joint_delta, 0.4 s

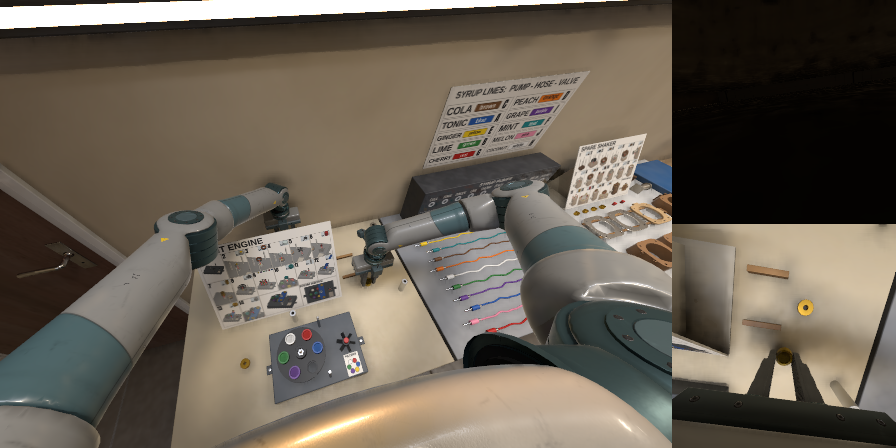R joints 63 46 -107 110 -123 65 -105, 460 -246 31, 0 0 -100, 0 -100 0, 29. L joints 70 -3 -107 35 -89 64 -140, 724 11 42, 0 0 -100, 0 -100 0, 47. Torso joints 940. Base. Camera 132 -24 811, 62 -18 -76, -28 -96 0

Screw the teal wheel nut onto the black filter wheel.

R510473513626479593625490 B500500500
